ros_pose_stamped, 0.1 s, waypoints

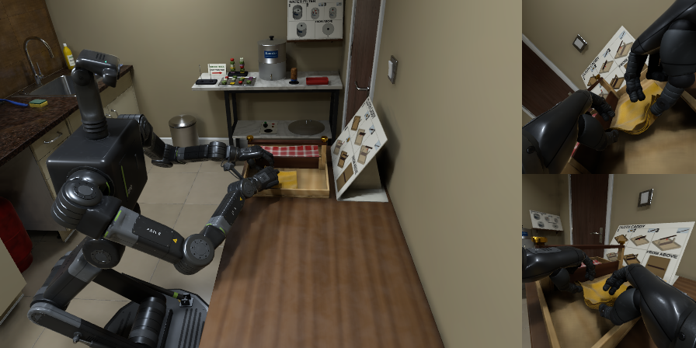R 503 257 55, 6 72 -69, 82 36 45, 25, tips 15 27 124, 24 67 125, 6 67 125, -10 41 65, -21 39 60. L 505 344 54, 57 16 -81, -81 -7 -59, 24, tips 15 -27 125, 23 -66 125, 7 -66 126, -10 -41 65, -21 -39 60. Base. Camera 518 -932 833, -3 84 -54, 100 0 -4
right_pose: {position: {x: 0.5031, y: 0.2572, z: 0.0549}, orientation: {x: -0.434, y: -0.810, z: -0.363, w: 0.156}}
right_gripper: {position: 0.0248}
right_thumb: {thumb_x: 0.0154, thumb_y: 0.0268, thumb_z: 0.1240}
right_index: {index_x: 0.0237, index_y: 0.0667, index_z: 0.1253}
right_middle: {middle_x: 0.0063, middle_y: 0.0665, middle_z: 0.1252}
right_ring: {ring_x: -0.0099, ring_y: 0.0408, ring_z: 0.0652}
right_little: {little_x: -0.0214, little_y: 0.0389, little_z: 0.0595}
left_pose: {position: {x: 0.5052, y: 0.3439, z: 0.0540}, orientation: {x: -0.713, y: 0.629, z: -0.169, w: 0.261}}
left_gripper: {position: 0.0241}
left_thumb: {thumb_x: 0.0149, thumb_y: -0.0269, thumb_z: 0.1245}
left_index: {index_x: 0.0233, index_y: -0.0660, index_z: 0.1253}
left_middle: {middle_x: 0.0067, middle_y: -0.0661, middle_z: 0.1256}
left_ring: {ring_x: -0.0098, ring_y: -0.0412, ring_z: 0.0648}
left_little: {little_x: -0.0212, little_y: -0.0392, little_z: 0.0595}
base: {forward: 0.0000, left: 0.0000, turn_left: 0.000}

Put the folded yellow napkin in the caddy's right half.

right_pose: {position: {x: 0.4907, y: 0.2576, z: 0.0546}, orientation: {x: -0.431, y: -0.811, z: -0.364, w: 0.157}}
right_gripper: {position: 0.0245}
right_thumb: {thumb_x: 0.0154, thumb_y: 0.0266, thumb_z: 0.1243}
right_index: {index_x: 0.0237, index_y: 0.0668, index_z: 0.1252}
right_middle: {middle_x: 0.0066, middle_y: 0.0668, middle_z: 0.1252}
right_ring: {ring_x: -0.0099, ring_y: 0.0399, ring_z: 0.0659}
right_little: {little_x: -0.0210, little_y: 0.0389, little_z: 0.0587}
left_pose: {position: {x: 0.4936, y: 0.3449, z: 0.0538}, orientation: {x: -0.709, y: 0.630, z: -0.175, w: 0.263}}
left_gripper: {position: 0.0253}
left_thumb: {thumb_x: 0.0150, thumb_y: -0.0266, thumb_z: 0.1246}
left_index: {index_x: 0.0233, index_y: -0.0665, index_z: 0.1253}
left_middle: {middle_x: 0.0068, middle_y: -0.0663, middle_z: 0.1257}
left_ring: {ring_x: -0.0098, ring_y: -0.0402, ring_z: 0.0657}
left_little: {little_x: -0.0209, little_y: -0.0394, little_z: 0.0591}
base: {forward: -0.0006, left: -0.0001, turn_left: 0.000}
